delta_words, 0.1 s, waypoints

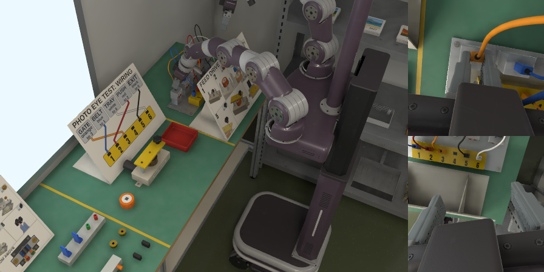R 107 1125 1744, -20 98 3, 14 0 99, 94. L -106 1342 1563, -33 93 17, 46 0 89, 18. Base. Camera 1456, 1 73 68, 100 -1 0

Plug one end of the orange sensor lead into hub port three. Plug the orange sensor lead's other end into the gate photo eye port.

R left 1 down 1 cw 1 L right 9 down 6 near 5 tipnear 1 tipright 3 close 18 B500500500
